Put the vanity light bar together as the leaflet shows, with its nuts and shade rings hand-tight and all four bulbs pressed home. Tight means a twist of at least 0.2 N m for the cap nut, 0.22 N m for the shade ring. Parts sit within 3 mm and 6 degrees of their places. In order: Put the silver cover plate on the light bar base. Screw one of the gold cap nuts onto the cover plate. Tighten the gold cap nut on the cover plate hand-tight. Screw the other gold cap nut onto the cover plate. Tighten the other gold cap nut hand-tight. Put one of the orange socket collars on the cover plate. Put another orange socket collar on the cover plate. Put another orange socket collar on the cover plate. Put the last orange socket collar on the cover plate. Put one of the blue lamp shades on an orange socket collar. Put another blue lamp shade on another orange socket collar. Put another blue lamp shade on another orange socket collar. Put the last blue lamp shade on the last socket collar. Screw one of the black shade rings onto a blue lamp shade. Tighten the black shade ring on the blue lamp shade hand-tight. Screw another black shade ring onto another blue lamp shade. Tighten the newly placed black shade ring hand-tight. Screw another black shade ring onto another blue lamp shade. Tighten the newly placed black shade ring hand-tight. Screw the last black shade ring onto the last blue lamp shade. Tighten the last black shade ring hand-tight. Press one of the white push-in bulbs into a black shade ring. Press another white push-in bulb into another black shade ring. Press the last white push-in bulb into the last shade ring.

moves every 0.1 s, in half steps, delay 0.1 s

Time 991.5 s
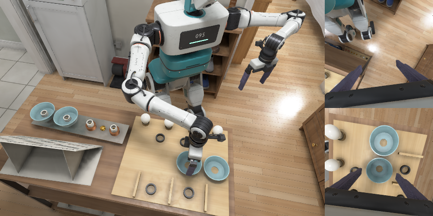C552 R540716348498600498483498402128e479649389 L624695443498600503591501542128e674633501

hold
R499522498
R499542498
R501550498
R500544500
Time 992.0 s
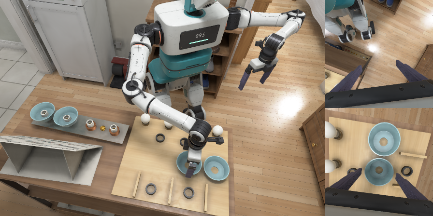C552 R540724347498600498483498401128e479652389 L624695443498600503591501542128e674633501

R500530500
R500516500500500500460
R500508500500500500460
R500504500498500499460
hold
